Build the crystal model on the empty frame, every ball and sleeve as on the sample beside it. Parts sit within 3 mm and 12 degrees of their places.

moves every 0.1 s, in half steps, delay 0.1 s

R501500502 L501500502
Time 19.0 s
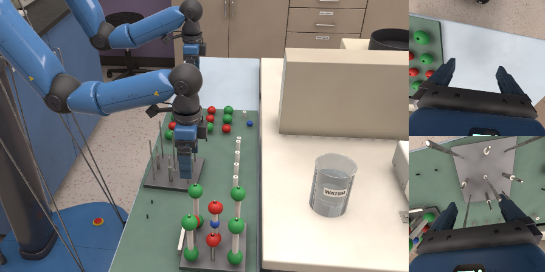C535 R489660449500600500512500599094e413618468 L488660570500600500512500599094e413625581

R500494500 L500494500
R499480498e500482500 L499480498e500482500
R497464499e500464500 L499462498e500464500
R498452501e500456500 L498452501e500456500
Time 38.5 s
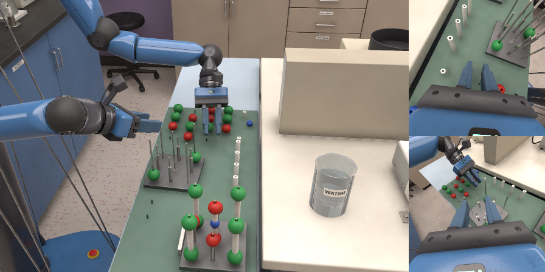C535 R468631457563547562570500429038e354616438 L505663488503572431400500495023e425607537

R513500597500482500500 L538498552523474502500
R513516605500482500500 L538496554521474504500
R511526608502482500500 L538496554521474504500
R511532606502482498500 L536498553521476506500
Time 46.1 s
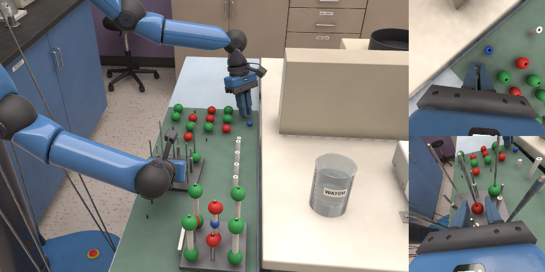C535 R479666460513547587599500486037e399610427 L531671527516596476418500443011e444594541

R491474459 L489438484
R485464442 L476430468
R477460431 L460434446500504500500
R471458430 L447446430500510500500
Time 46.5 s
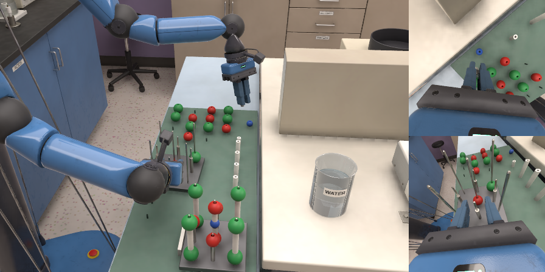C535 R477660450513547587599500485037e397610424 L528657522517596476418500443011e439598540

R469464439498504500500 L441456419500514502500
R466474449492512501500 L440462415498516502500
R465482464485522505500 L438466418498516502500
R463486474479532508500 L437468418498518500500
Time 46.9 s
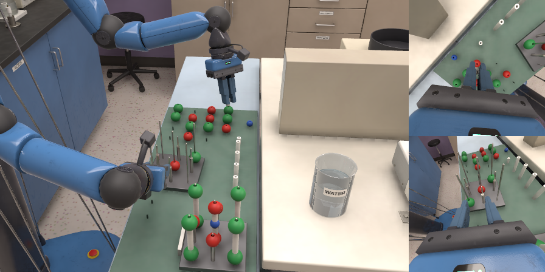C535 R469653436519551584598500479037e390612423 L515648504514596474412500452011e430604534

R458492483477538508500 L436470416500518500500
R455498490475540510500 L436474416500516500500
R454502494474542513500 L438474416498516502500
R453506498476542514500 L438472416498518502500
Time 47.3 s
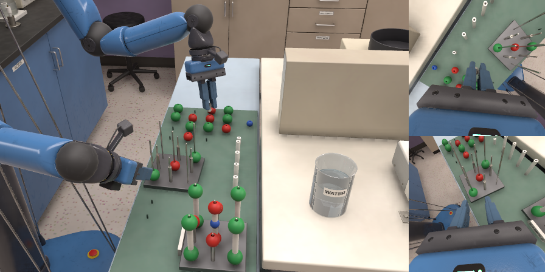C535 R460652433536568564587500451037e371616432 L501641485511596473407500464011e423607528

R454508502479542518500 L439472418500518500500
R454510502479540518500 L439474418500516500500
R453510500483536517500 L439480420498514502500
R457512500486530515500 L444484427498510500500
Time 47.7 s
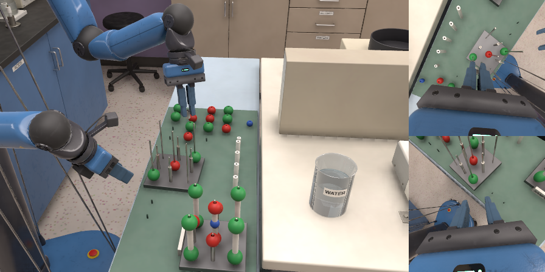C535 R449654433543582538567500426037e353616440 L487635467507596472403500476011e418608522

R468516502492520510500 L460494446500506500500
R476516502497508505500 L476506468
R488510502498502502500 L491506485
R498504500
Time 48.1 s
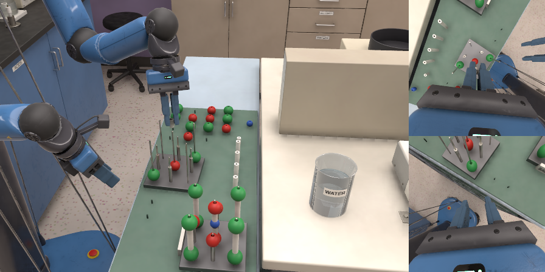C535 R442657433542586529557500418037e344614443 L479635456506596472402500480011e416608518

hold
hold
L500506500
L498514500
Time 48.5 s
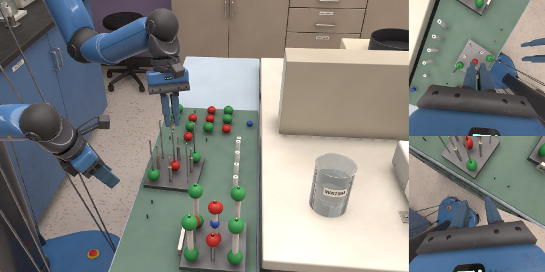C535 R443657433541587528557500418037e343614443 L479635456506596471402500480011e416608517

L500518500
L502520500
L500526500
L500534500
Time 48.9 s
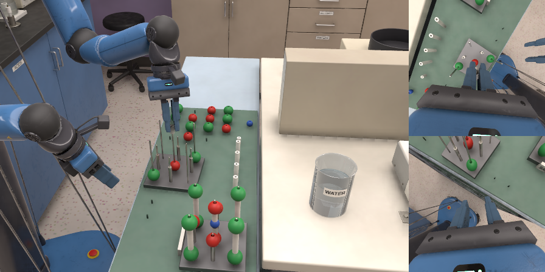C535 R443657433541587528557500418037e343614443 L479639456506596472402500480011e415608518

L500548500
L500560500
L498560502
L498552502
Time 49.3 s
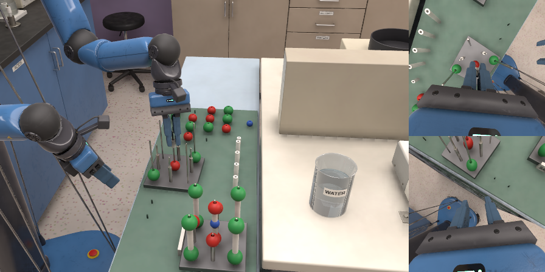C535 R443657433541587528557500418037e343614443 L479651456505596472402500480011e413609520

L500540500
L500530500500500500514
L500518500500500500513
L500510500
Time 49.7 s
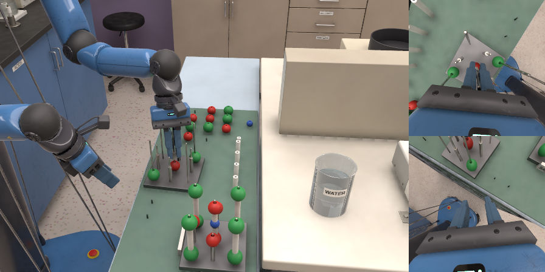C535 R443657433541587528557500418037e343614443 L479660456505596472402500480011e412610521

hold
hold
hold
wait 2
L498484500
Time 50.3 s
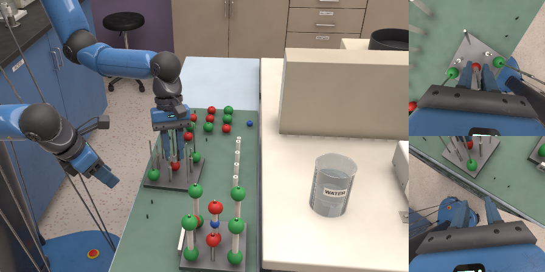C535 R443657433541587528557500418037e343614443 L479660456506596472402500480024e412610521

L498466502
L500440510
R500498500 L498418521500500500514
R501486504 L493414542498500500500
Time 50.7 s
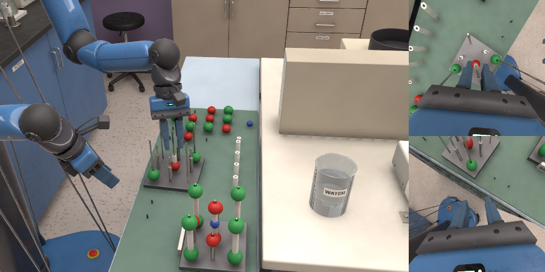C535 R443657433541587528557500418037e343614443 L479650458506596471402500480024e412610521

R506470509 L489426563496500499500
R517452527498496502500 L485452584494502499500
R528440546497492505500 L487478600492504499500
R539438558495490507500 L503496605494504499500
